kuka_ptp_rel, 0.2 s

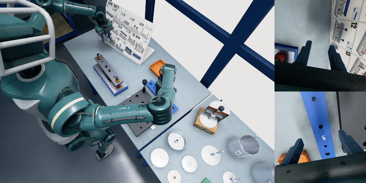R joints 104 43 -126 84 -76 65 131, 524 -288 936, 1 1 -100, -99 12 -1, 82. L joints 98 45 -109 86 96 -77 -57, 521 264 968, 0 0 -100, 99 -11 0, 40. Torso joints 443. Base. Camera 74 -529 1808, 33 34 -88, 73 -68 1

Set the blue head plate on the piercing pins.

R: PTP_REL {A1 -1.45, A2 0.12, A3 -0.32, A4 -0.16, A5 -0.78, A6 -1.45, A7 0.02}
